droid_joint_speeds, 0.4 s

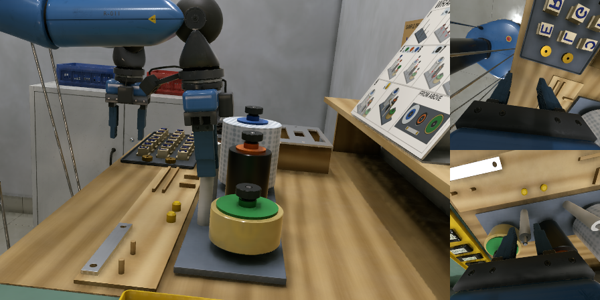R joints -2 0 95 0 -87 2, 469 -205 114, 14 0 -99, 1 100 0, 36. L joints -34 -24 111 0 -87 -51, 247 106 83, -1 1 -100, 99 10 -1, 52. Torso joints 843. Base. Camera 525 -860 303, -5 97 -24, 99 7 8

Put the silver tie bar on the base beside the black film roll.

[0.00, -0.03, 0.05, 0.00, -0.02, 0.00, 0.62, 0.00, 0.00, 0.00, 0.00, 0.00, 0.00, 0.45, 0.000, 0.000, 0.000, 0.000]
